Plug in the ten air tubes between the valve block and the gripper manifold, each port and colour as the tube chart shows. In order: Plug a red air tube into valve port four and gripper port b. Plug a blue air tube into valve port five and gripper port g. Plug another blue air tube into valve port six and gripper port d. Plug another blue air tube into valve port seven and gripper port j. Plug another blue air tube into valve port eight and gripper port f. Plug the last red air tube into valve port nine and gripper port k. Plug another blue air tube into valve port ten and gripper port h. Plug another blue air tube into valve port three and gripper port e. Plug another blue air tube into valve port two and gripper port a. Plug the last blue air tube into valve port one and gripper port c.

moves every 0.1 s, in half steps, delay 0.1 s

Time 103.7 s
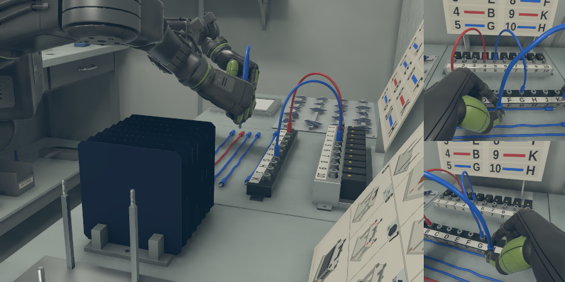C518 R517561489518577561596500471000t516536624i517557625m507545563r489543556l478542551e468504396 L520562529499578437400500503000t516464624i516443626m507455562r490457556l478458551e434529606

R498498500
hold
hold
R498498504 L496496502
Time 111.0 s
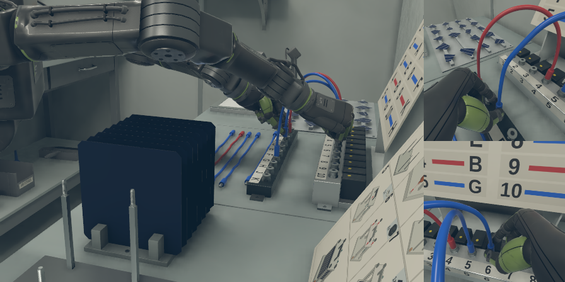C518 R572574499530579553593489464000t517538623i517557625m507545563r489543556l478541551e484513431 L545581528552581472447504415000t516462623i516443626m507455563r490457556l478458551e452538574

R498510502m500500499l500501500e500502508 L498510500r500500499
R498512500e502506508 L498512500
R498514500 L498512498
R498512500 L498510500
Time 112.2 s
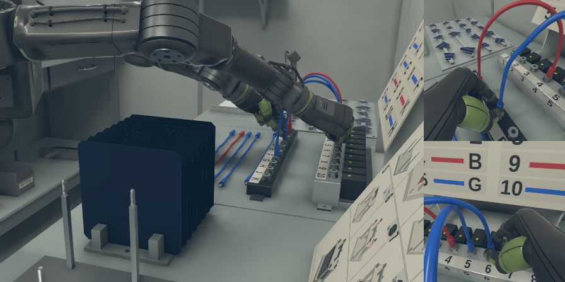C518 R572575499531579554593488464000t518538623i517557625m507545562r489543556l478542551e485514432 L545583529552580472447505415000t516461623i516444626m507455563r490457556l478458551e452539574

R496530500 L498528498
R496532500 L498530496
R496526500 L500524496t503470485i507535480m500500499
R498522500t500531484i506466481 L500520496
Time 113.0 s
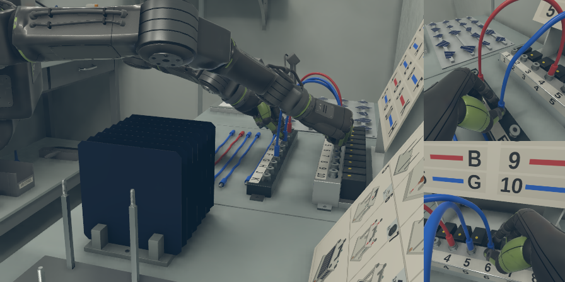C518 R572576499531579554593489464000t518538623i516557625m507545562r489543556l478542551e485515432 L545584529552581472448504415000t517461623i516445625m507455562r490457556l478458551e451540574

hold
hold
R498504500 L500502496
R498498500 L500496496
R498494500 L500494498
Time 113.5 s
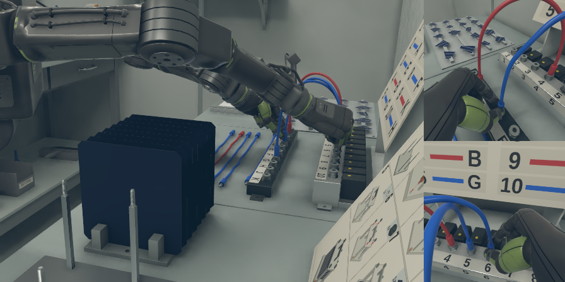C518 R572576499530579553593489464000t517538623i516557625m507545562r489543556l478542551e485515432 L545584529552581472448504415000t516461623i516445626m507455562r490457556l478458551e451540574

R498490500 L500490498
R498490498 Lt504469484
hold
hold
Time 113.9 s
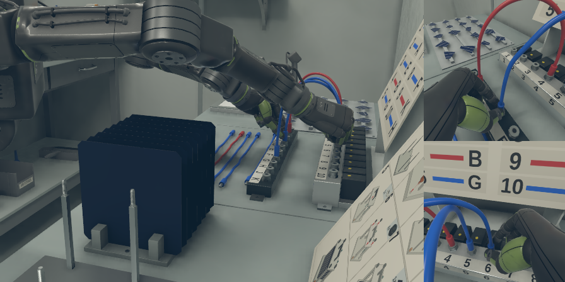C518 R572576499530579553593489464000t516538623i516557625m507545562r489543556l478542551e485514431 L545584529551581472447504415000t516462623i516445626m507455562r490457556l478458551e451539574

hold
L500490498
hold
L500488498
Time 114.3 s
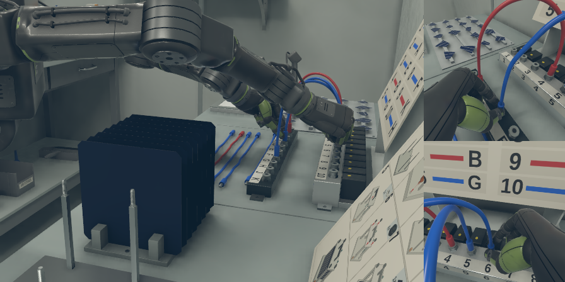C518 R572576499530579553593489464000t516538623i516557625m507545562r489543556l478542551e484514431 L545584529551581472447504415000t516462623i516445625m507455562r490457556l478458551e451539574

hold
hold
Rt500517494i503481492 L498490498t502483493i503518492
R496496498t501500500i500499500 L498492498t501500500i500501500
Rt500498500i500502500 L496494498t500502500i500498500
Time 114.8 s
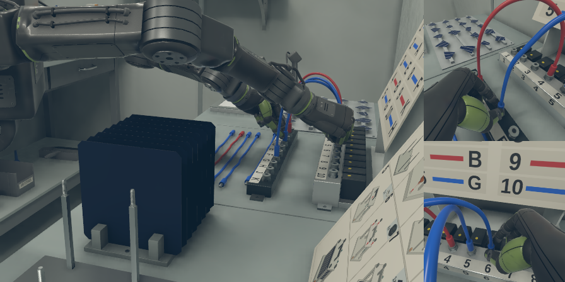C518 R572576499530579553593489464000t516536624i516557625m507545562r489543556l478542551e484514431 L545584529551581472447504415000t516462623i516444626m507455562r490457556l478458551e451539574

R492498494t501497500i500504500 L492494502t500504500i500497500
R485492481498500500500t500497499i500504499e497488488 L480490509504502500500t500506500i499494499m500500502r500501502l500501501
R478482467494500502500e493476474 L469484516508506504500i499494499m500503504r500503503l501502505
R470460457488498505500t499498500m500499503r500499502l500499502e486472455 L461468520518512509500t500503501i500496500m500501505r500502506l500501504
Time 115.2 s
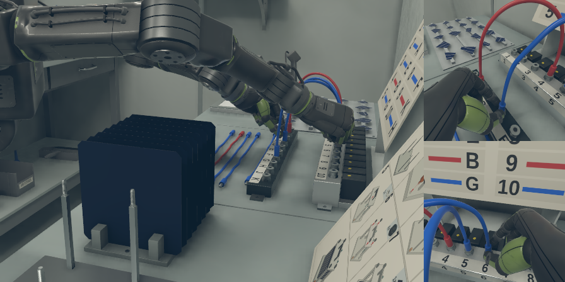C518 R570574495530580552593489464006t516533623i516562625m507545562r489543556l478542551e483511427 L542582530550582473445506416006t515468623i515438625m507456564r490459558l478460552e450538578

R460442452484498507500t499498501i499501501m500499504r501497504l500499503 L459454522531520513500i500499500m499501508r500501504l501502504
R444436457480498509500m499499508r500498506l501498505 L459448524539526516500l500501504e496444532
R428440467477498511500m499500505r500499503l501499503e474450461 L459448530541528518500m500500505r500500502l501501504e495440528
R415446476475498513500r500500502l501498503e476462463 L460458538543528518500r500500502e491446530
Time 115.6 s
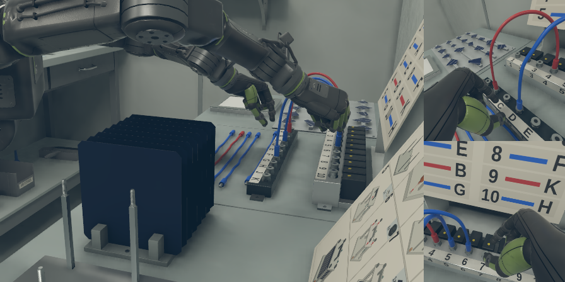C518 R561563486526587543593489466008t515531624i515563626m506543569r490540561l478540555e478501416 L534573535539591487433518428007t515469624i515436625m506457572r490460562l478461557e449527585

R407452483475498513500m500500502r500500502l501499503e477462471 L458468544543528518500m500500502r500500502e486452533
R401466491475498513500m500500502e479460485 L458476548543528518500r500500502e482458533
R398480499475498513500m500500502r500500502e484462499 L456478550543528518500r500500502e480460535
R396496511475498511500m500500502r500500502l500500501e493466514 L457478552543528518500r500500502e478460533
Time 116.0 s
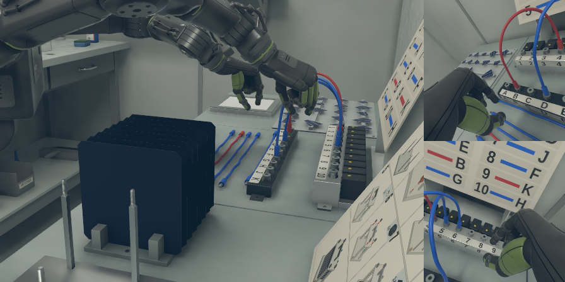C518 R541554482518595526594491468008t515530624i515563626m506543571r490540564l479539558e473492411 L524567545526596511417528452007t515469624i515436625m506457574r490460564l479461559e445518592

R395508521475498511500m500500502r500500502l500500501e501470530 L457478552543528518500
R393516525475500513500m500500502e506472542 L456482550543528518500
R393518525475500513500r500500501e509474552 L456488548543528518500
R393518525475498513500e509474560 L458502546543528518500
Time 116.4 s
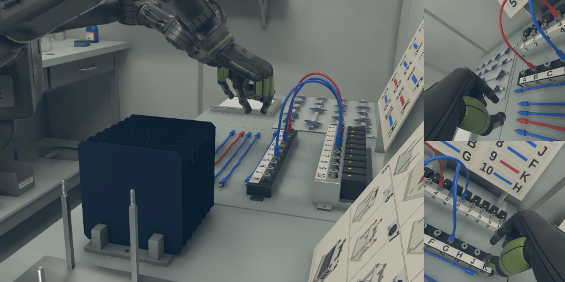C518 R516557485509599507595494470007t515530624i515563626m506543574r490540566l479539559e473486418 L514563559518590540405526485007t515469624i515436625m506457574r490460566l479461559e439510599

R393518525475498513500e509476568 L460518544543528518500
R393518525475498513500e510480576 L462534542543528518500
R393518525475498511500e508484584 L464544540543528518500
R395518523477500511500e506488588 L466548538543528518500
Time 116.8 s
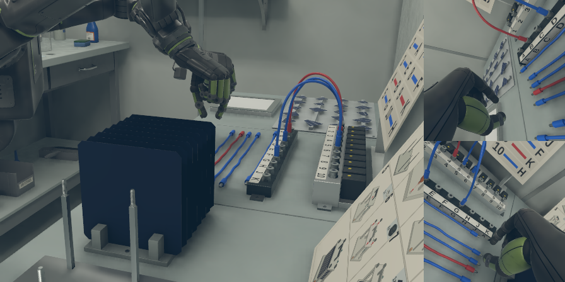C518 R496561489501600491596496472007t515530624i515563626m506543574r490540566l479539560e475481433 L507568568518577561402516509007t515469624i515436625m506457574r490460566l479461559e435508604

R401518523479500511500 L466546536539526516500
R425514518483498511500 L473532527531518513500
R450510510488500507500 L483522517520512507500
R474504503494500504500 L492510506508506504500
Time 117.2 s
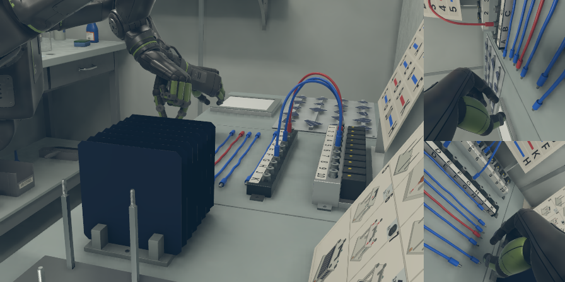C518 R477564493495597476596498473007t515530624i515563626m506543574r490540566l479539560e475481448 L501576576522561576404500528007t515469624i515436625m506457574r490460566l479461559e434509605

L496502500502502502500
hold
hold
hold
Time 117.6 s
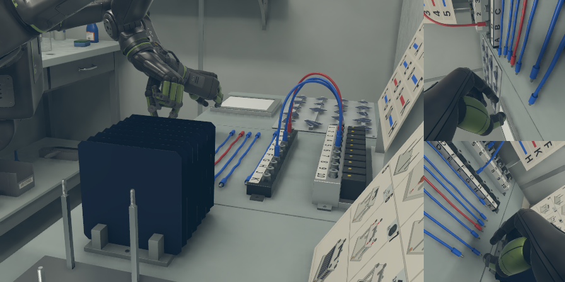C518 R475565493494597475596499473007t515530624i515563626m506543574r490540566l479539560e475481449 L500577576523560577405499530007t515469624i515436625m506457574r490460566l479461559e434509606

hold
R500498498
R500500496 L500496496
hold
hold
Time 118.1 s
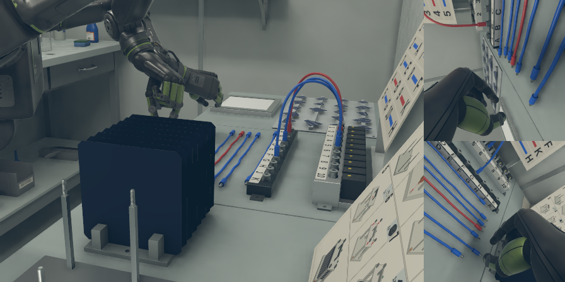C518 R476565493494597475596499473007t515530624i515563626m506543574r490540566l479539560e475481449 L500577576523560577405499530007t515469624i515436625m506457574r490460566l479461559e434509605

hold
L498522500
L496548502502498498500e514528491
L496566502
L498568502
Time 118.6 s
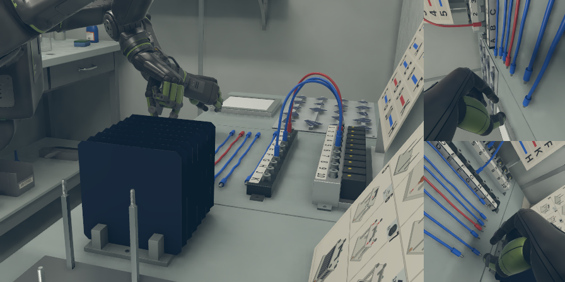C518 R476565493494597475596499473007t515530624i515563626m506543574r490540566l479539560e475481449 L500586577523559577404499529007t515469624i515436625m506457574r490460566l479461559e436514604

L496552500500500498500e502552502
Re500504498 L496530500e496542504
L498516500e496524504
L500510500
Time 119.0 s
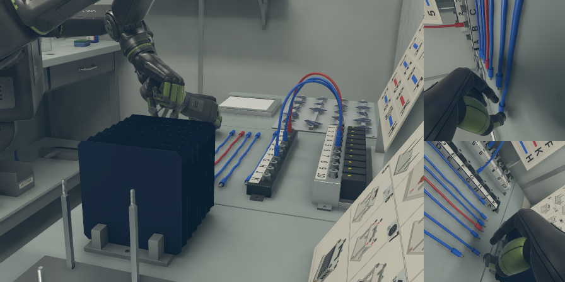C518 R476565493494597475596499473007t515530624i515563626m506543574r490540566l479539560e475481448 L500594577523559577404500529007t515469624i515436625m506457574r490460566l479461559e436523604

hold
L498502498
R500498500
Lt501500500
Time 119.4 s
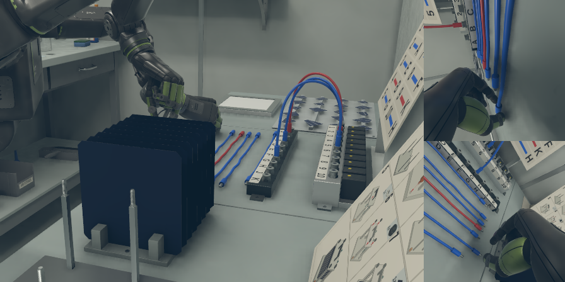C518 R476565493494597475596499473007t515530624i515563626m506543574r490540566l479539560e475481448 L500595577523559578404500529007t514469624i515437625m506457574r490460566l479461559e436523604

Lt501495500i501504500
hold
Lt501495500i501505500
Lt501495500i501506500
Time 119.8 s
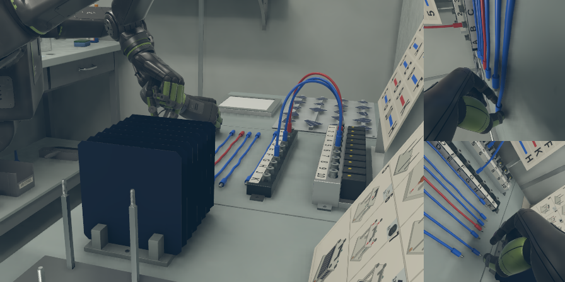C518 R476565493494597475596499473007t515530624i515563626m506543574r490540566l479539560e475481448 L500595577524559577404501529002t515465624i515439626m506457574r490460566l479461559e436523604

Li501506500
Lt500495500i501508500
Lt500495498i501508497
Lt502487495i503516494m500500498r500500498l500499498
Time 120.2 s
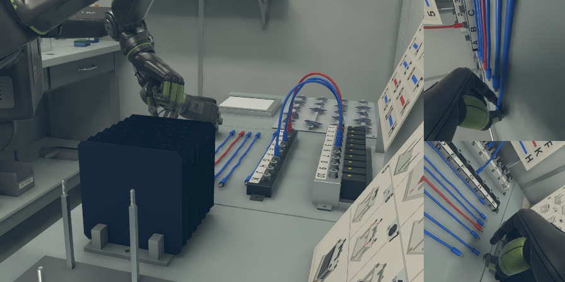C518 R476565493494597475596499473007t515530624i515563626m506543574r490540566l479539560e475481448 L500595577524559577404501529000t514463625i515441627m506457574r490460566l479461559e436523604

Lt503479491i504523489m500500497r500500497
Lt503478491i505524489m500500497l501500497
Li502525489m500500497r500500497l501500498
Lm500500497r500500497l501500498
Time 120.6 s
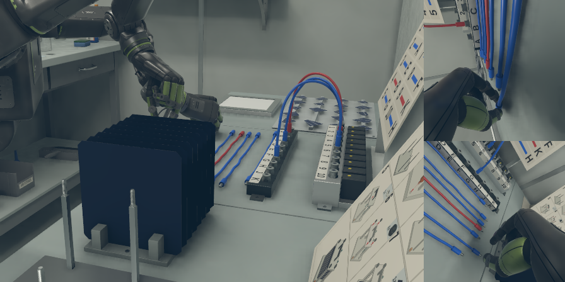C518 R476565493494597475596499473007t515530624i515563626m506543574r490540566l479539560e475481448 L500595577524559577404501529000t512461624i516442626m506457571r490460563l479461556e436523604

Lt507478491m500500497r500500497l500500498
L496502500500500502500t506478491m500500497r500500497l500500498
hold
Li505525489m500500497r500499497l500499498
R498502500 L496496500
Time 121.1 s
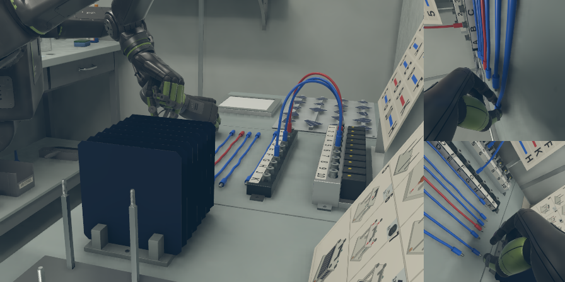C518 R476565493494597475596499473007t515530624i515563626m506543574r490540566l479539560e475481448 L500595577524558578404501529000t512461624i516442626m506456566r491460558l479460553e436523604

R498508500 L496486498t505479491m500500497r499499498l500499498
R498514500498500500500 L496462494494500502500t504482493i504522491m500499498r499499499
R498520502 L495436486490500504500t503489496i503515494m500499498l500499499
R498524502498502500500e505510520 L493412478484500505500t503490497i502513495r500499499e483442517
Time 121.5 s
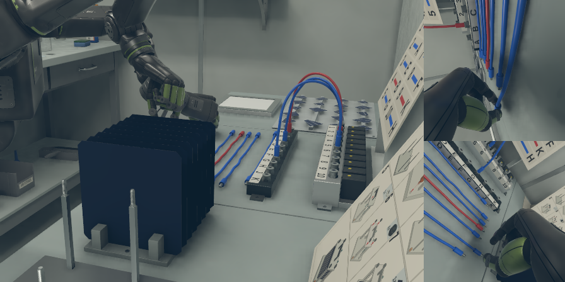C518 R476568493494596474596499473007t515530624i515563626m506543574r490540566l479539560e476483451 L499588575522562575404500529000t511462624i517442626m506456563r490458557l478459551e434519606

R498524502 L491396472478500507500i501512496r500499499e475434519
R498524502498500500500 L491390472476500507500t503488496i502513495r500499499e471436517
R498524502 L491390470476500507500e473440511
R500524502 L489394471478500507500t502489497i501512496
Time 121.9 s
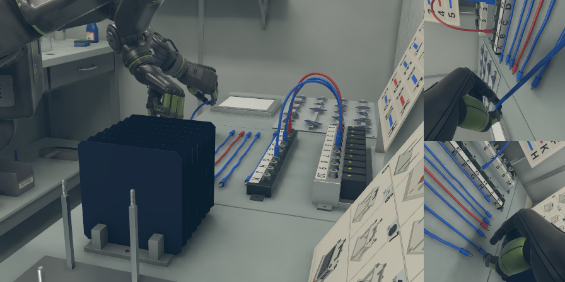C518 R476573494493596473596499473007t515530624i515563626m506543574r490540566l479539560e477486455 L498569570520573565404500529000t511463624i517443626m506455563r490458556l478459551e429505610

R500522502498500500500 L489400473480500507500
R500516502 L493424480484500507500
R500510500 L495450488488500505500
R498504498500502500500 L498476492
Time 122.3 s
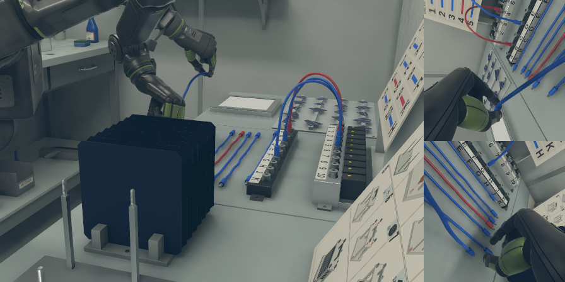C518 R476578495493596472596499473007t515530624i515563626m506543574r490540566l479539560e478489457 L496550565516583554404499529000t511462624i516442626m506455563r490457556l478459551e424498611

R498500498 L500490496t502489497
hold
L498498498
hold
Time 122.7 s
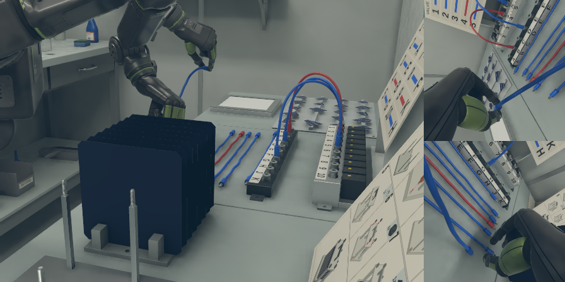C518 R476578495493596472596499472007t515530624i515563626m506543574r490540566l479539560e478489457 L496549564516583553404499529000t510462624i516442626m506455563r490457556l478459551e424498611

hold
hold
hold
hold
